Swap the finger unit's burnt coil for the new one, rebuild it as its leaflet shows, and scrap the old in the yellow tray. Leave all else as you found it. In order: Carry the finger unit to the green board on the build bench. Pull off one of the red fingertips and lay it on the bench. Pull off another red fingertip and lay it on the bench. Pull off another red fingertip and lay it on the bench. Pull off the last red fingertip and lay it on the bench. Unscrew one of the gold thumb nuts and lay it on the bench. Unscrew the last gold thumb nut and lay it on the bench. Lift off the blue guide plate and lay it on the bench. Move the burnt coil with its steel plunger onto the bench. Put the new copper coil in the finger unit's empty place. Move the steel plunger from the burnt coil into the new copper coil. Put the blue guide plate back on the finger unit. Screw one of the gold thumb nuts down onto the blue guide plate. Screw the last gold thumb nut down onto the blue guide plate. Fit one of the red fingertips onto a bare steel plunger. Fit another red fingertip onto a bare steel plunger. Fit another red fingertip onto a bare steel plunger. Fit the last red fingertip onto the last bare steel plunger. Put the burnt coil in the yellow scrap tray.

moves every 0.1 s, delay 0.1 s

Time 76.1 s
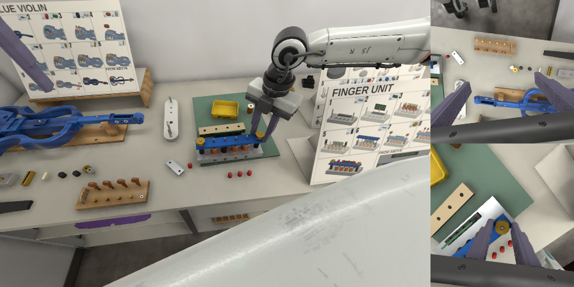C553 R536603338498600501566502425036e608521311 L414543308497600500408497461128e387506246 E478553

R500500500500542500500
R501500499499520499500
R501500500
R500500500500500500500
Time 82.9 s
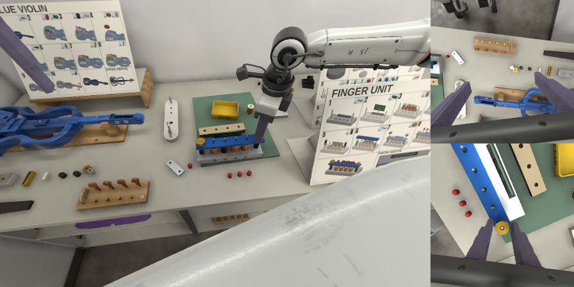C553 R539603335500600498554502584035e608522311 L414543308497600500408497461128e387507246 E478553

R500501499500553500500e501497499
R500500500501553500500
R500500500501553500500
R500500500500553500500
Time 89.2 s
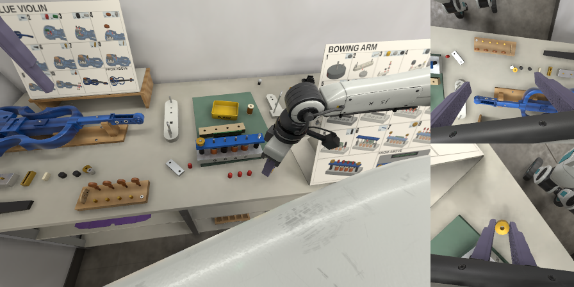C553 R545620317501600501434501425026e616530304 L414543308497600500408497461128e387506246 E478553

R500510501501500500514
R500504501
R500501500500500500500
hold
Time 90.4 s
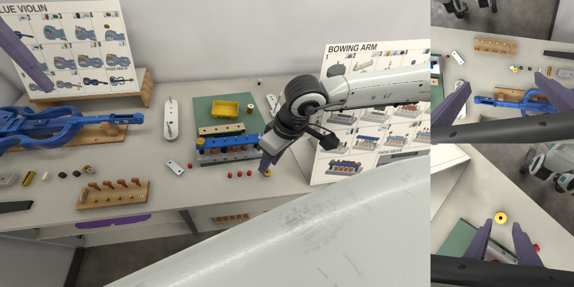C553 R543613318501600502416502446040e616529305 L414543308497600500408497461128e387506246 E478553

R477475507499550500500e480485517
R473477509500551500500e475486519
R469481510500551500500e472487520
R466484510500551500500e468486520
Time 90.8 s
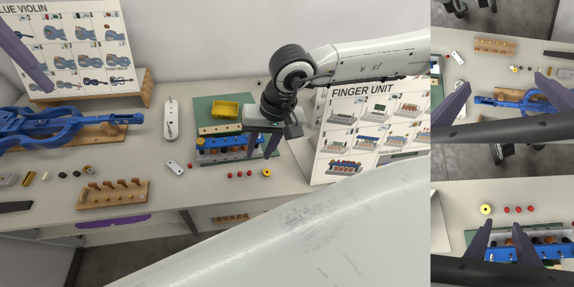C553 R534602320502600500402502519040e608523311 L414543308497600500408497461128e387506246 E478553

R463486511500551500500
R461488511500551501500
R461490511500551501500
R463493511500552500500e464489512
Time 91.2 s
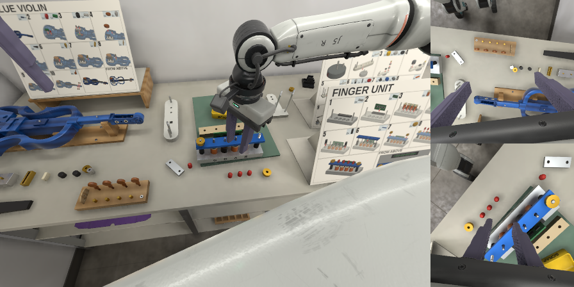C553 R518596323502600499443502582040e592517320 L414543308497600500408497461128e387506246 E478553

R464495510501552500500
R466497510501551501500
R470500509501551501500
R474503508501551501500
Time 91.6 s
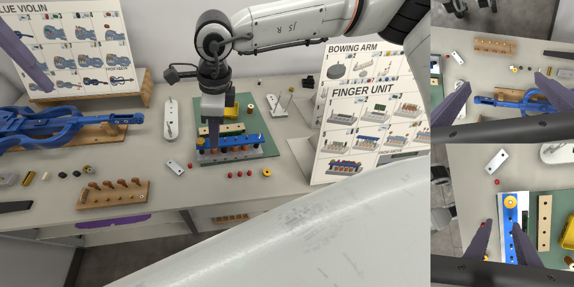C553 R502594326501600498518502598040e576514325 L414543308497600500408497461128e387506246 E478553

R478505507501550501500e478496502
R483507505500546500500e482496501
R490507503500534500500e488500501
R495508501501520501500e495500500
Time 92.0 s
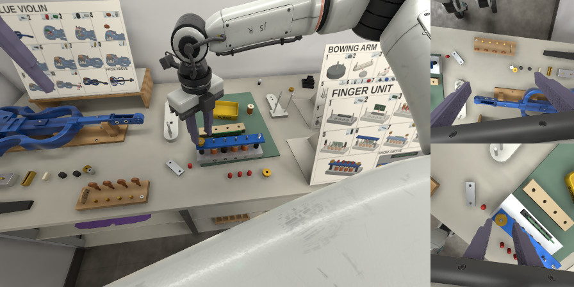C553 R491597329500600498578502563040e565513326 L414543308497600500408497461128e387506246 E478553

R498505501501508501500e499500500
R500501500500502500500
R500500500
hold
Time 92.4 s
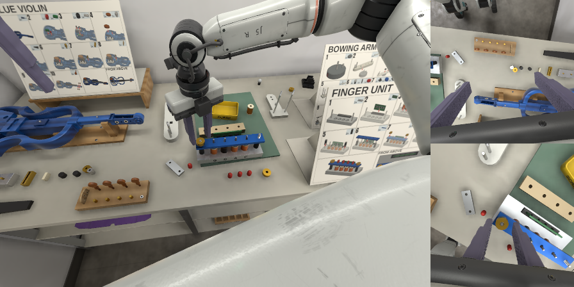C553 R490598329499600498585502553040e564513326 L414543308497600500408497461128e387506246 E478553

R500501500500499500496
R500507500
R500513500
R500513500500500500506
R500509500
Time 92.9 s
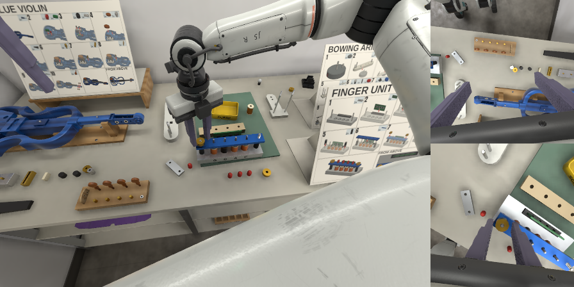C553 R490601329499600498585502553036e563514326 L414543308497600500408497461128e387506246 E478553

R500505500
hold
hold
R500500500500500500485
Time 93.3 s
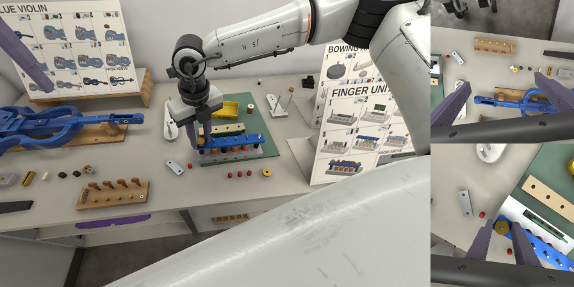C553 R490604329499600499585501553036e563516327 L414543308497600500408497461128e387506246 E478553

hold
hold
hold
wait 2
R500499500500497500500
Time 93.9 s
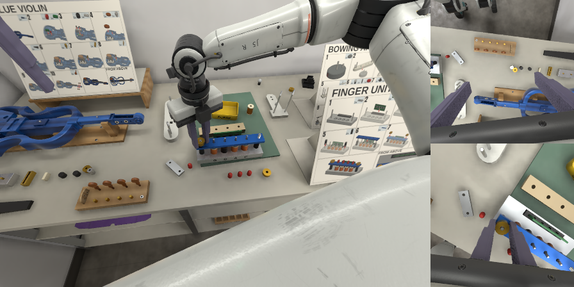C553 R490604329499600498585502553027e563516327 L414543308497600500408497461128e387506246 E478553

R500499500500478500492
R500499500500457500500
R500499500500447500500
R500499499500446500500
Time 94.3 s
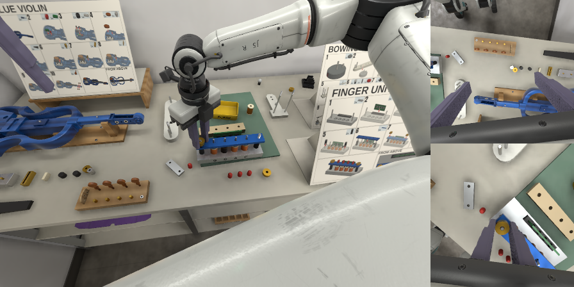C553 R491604329500600498563502578027e563517327 L414543308497600500408497461128e387506246 E478553

R500499499500446500500e501501500
R500499499500445500500
R500499500500445500500
R500499500500446500500
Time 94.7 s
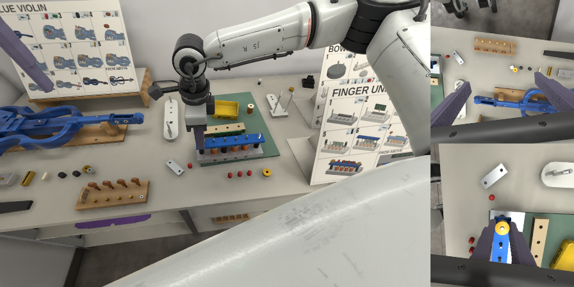C553 R492604330501600499485502599027e564518327 L414543308497600500408497461128e387506246 E478553

R500499500500446500500
R500499500500446500500e500501500
R500499500500446500500
R500499500500446500500
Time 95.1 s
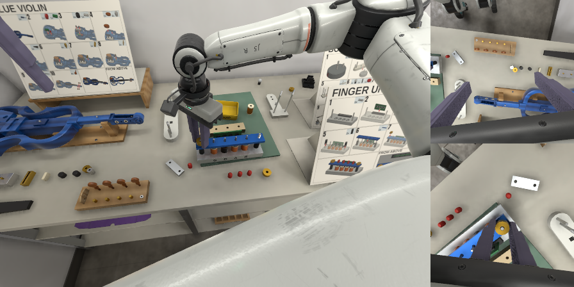C553 R493603331502600500417502556027e565520327 L414543308497600500408497461128e387506246 E478553

R500499500500446500500
R500499499500446500500
R500499499500446500500e501500500
R500499499500446500500
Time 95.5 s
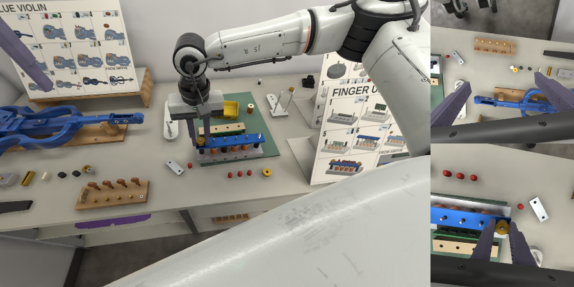C553 R492603333501600501402502478027e565522328 L414543308497600500408497461128e387506246 E478553

R500499500500445500500
R500499500500449500500
R500499500500469500500
R500499500500489500500
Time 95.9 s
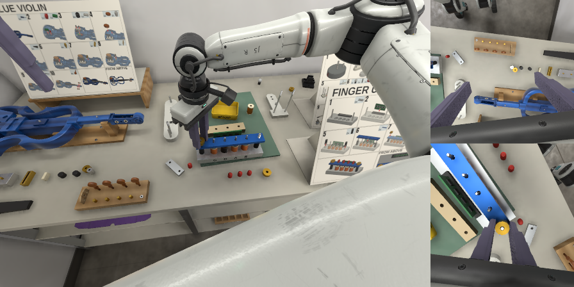C553 R490603333500600502449502414027e565523328 L414543308497600500408497461128e387506246 E478553

hold
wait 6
R500498500500500500514
R500498500500500500509
hold
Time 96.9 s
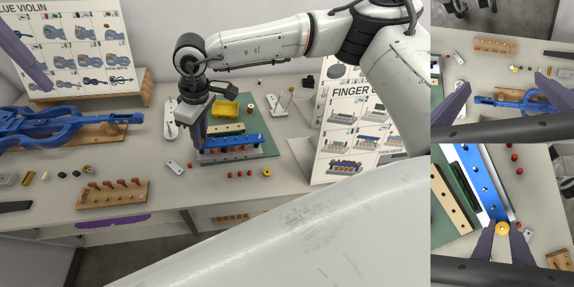C553 R490603333500600502457502410027e565523328 L414543308497600500408497461128e387506246 E478553

hold
R500501499500513499500
R500501499500535500500e498497500
R500500500500549500500
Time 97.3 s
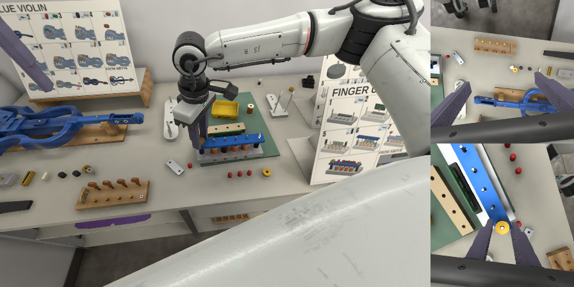C553 R490603333500600502450502413036e565523328 L414543308497600500408497461128e387506246 E478553

R501500500500554500500
R500501500500555500500e500495499
R500500500500554500500
R500499500500554500500
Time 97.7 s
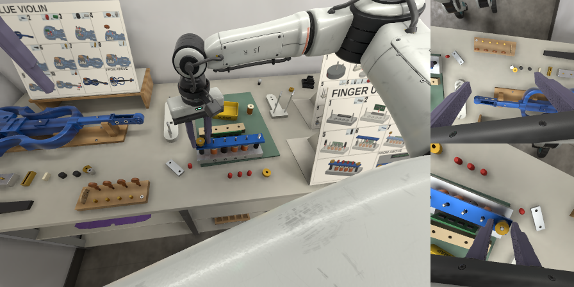C553 R492603333502600501403502474036e565521328 L414543308497600500408497461128e387506246 E478553

R500499500500555500500
R500500500500555500500
R500501500500554500500e499496500
R500500500500554501500
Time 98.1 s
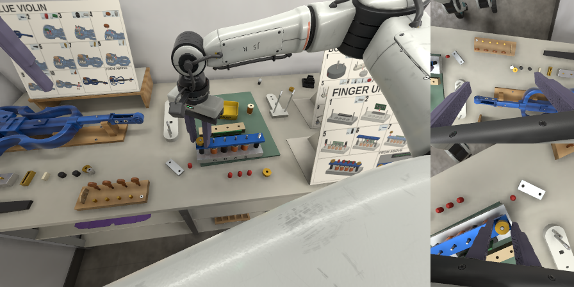C553 R493603331502600500416502554036e564520327 L414543308497600500408497461128e387506246 E478553

R500500500500555501500
R500501500500555500500e499495499
R500500500500554500500
R500499500500554500500
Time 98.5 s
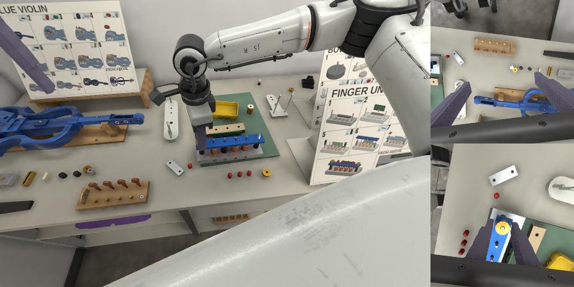C553 R492604330501600498483502598036e564519327 L414543308497600500408497461128e386507246 E478553

R500499500500555500500
R500500500500555500500e498494499
R500501500500554500500
R500500500500554500500
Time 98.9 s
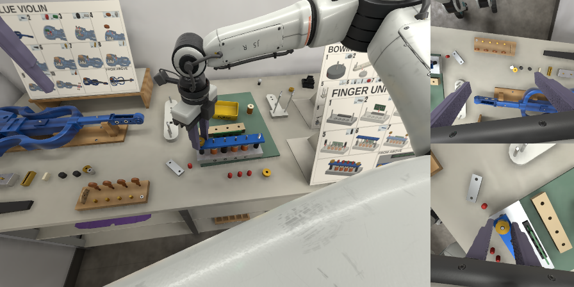C553 R491603329500600498561502579036e563517327 L414543308497600500408497461128e387506246 E478553

R500500500500555500500e498492498
R500500500500555500500
R500500500500554500500
R500500500500554500500
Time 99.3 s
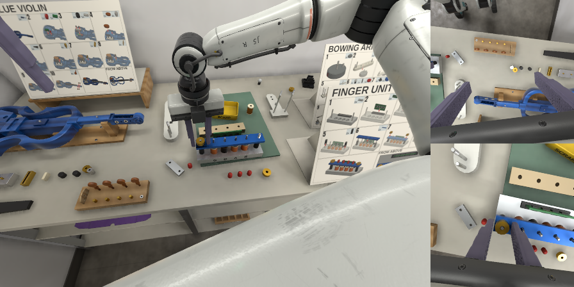C553 R489603329498600499600502508036e563513326 L414543308497600500408497461128e387506246 E478553

R500500500500554500500
R500500500500555500500
R500500500500555500500e496491498
R500500500500542500500
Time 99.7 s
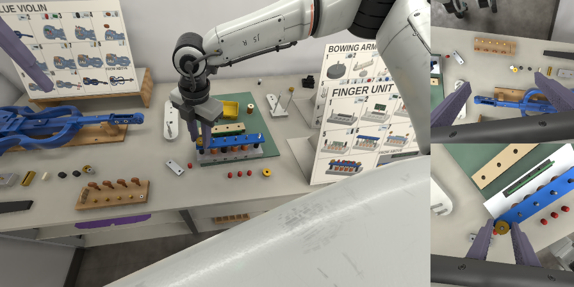C553 R489603331498600501573502432036e562511326 L414543308497600500408497461128e387506246 E478553

R500499500500520500500
hold
hold
R500500500500499500488
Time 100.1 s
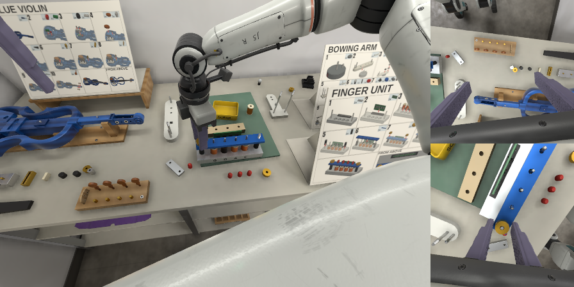C553 R489603332498600502542502409036e562510325 L414543308497600500408497461128e387506246 E478553

hold
hold
hold
R500501500500488499496
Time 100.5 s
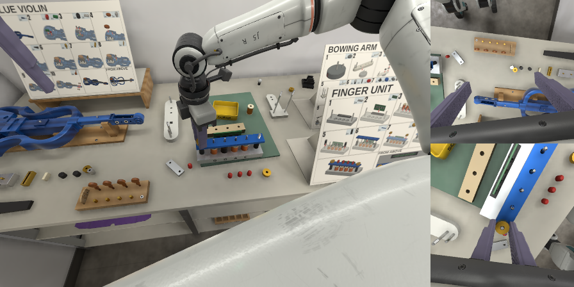C553 R489603332498600502543502410026e562510325 L414543308497600500408497461128e387506246 E478553

R500501500500466499496
R500500500500450500500
R500500500500446500500
R500500500500446500500
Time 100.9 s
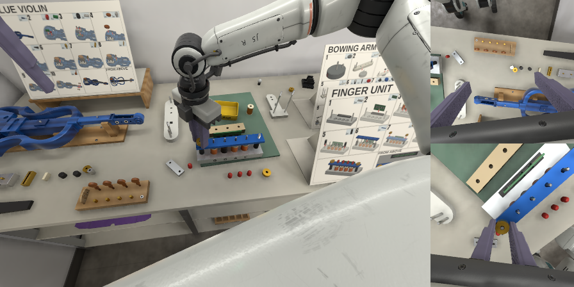C553 R489603331498600501578502437026e562512326 L414543308497600500408497461128e387506246 E478553

R500500500499445500500
R500500500500445500500e501504501
R500501500500446500500
R500501500500445500500
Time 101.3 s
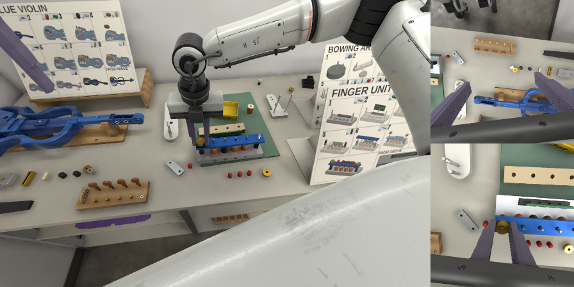C553 R489603329498600499599502514026e563514326 L414543308497600500408497461128e387506246 E478553

R500501500500445500500
R500501500500446500500
R500500500500446500500e500502500
R500500500500445500500
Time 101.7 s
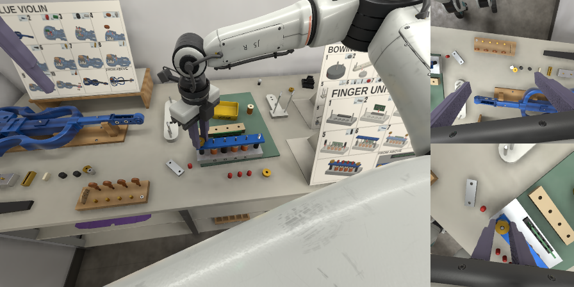C553 R491603329499600498556502583026e564517327 L414543308497600500408497461128e386507246 E478553

R499500500500445500500
R499500500500445500500
R499500500500445500500
R499500500500446500500e500501500
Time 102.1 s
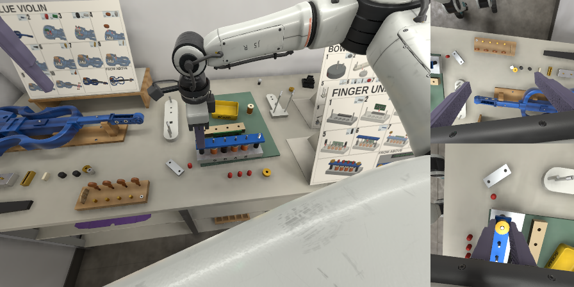C553 R492603330501600498477502597026e564519327 L414543308497600500408497461128e387506246 E478553

R499500500500446500500
R499500499500445500500
R499500500500445500500
R499500499500445500500
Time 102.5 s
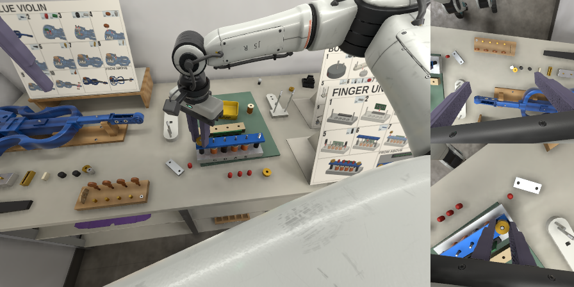C553 R493602331502600500413502549026e564520327 L414543308497600500408497461128e387506246 E478553

R499500499500446500500e500503501
R500500500500446500500
R499500500500445500500
R500501500500445500500
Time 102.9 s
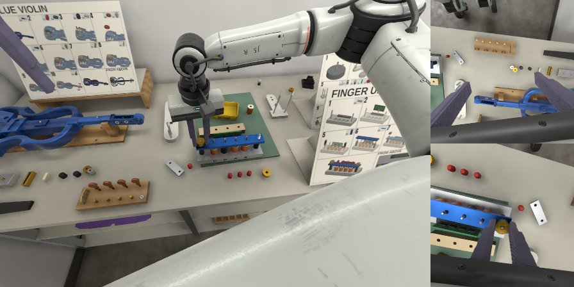C553 R492604333501600501405502469026e565523328 L414544308497600500408497461128e386507246 E478553

R500501499500445500500e499501500
R500501499500458500500
R500501499500480500500
hold
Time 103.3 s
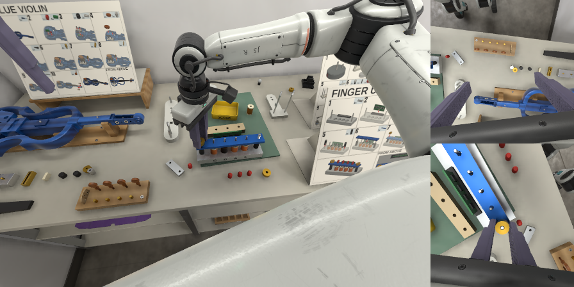C553 R490603333500600502453502412026e565523328 L414543308497600500408497461128e386507246 E478553

hold
R500501500500500500514
R500501500500500500509
hold
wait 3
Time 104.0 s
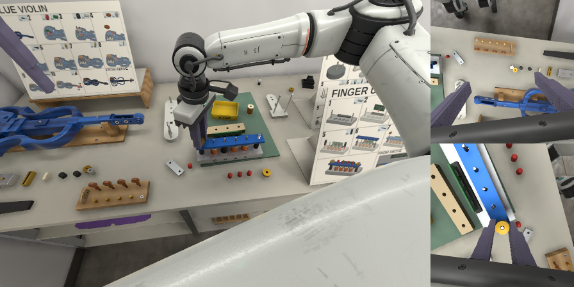C553 R490603333500600502457502410026e565523328 L414543308497600500408497461128e386507246 E478553

hold
hold
R500499500500504500500
R500499500500523500500
